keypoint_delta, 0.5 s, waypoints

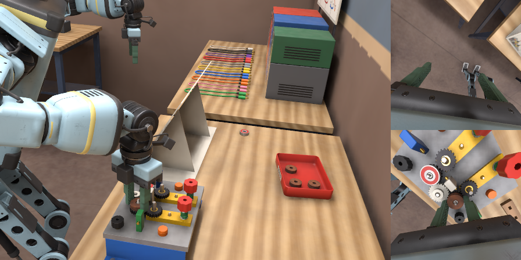R -104 548 709, 0 100 0, 80 0 -60, 36. L -232 446 1546, 0 100 0, 26 0 -97, 110. Base. Camera 654, 2 45 89, 100 -6 0

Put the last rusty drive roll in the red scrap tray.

R513455509510500498491500504 L500500500
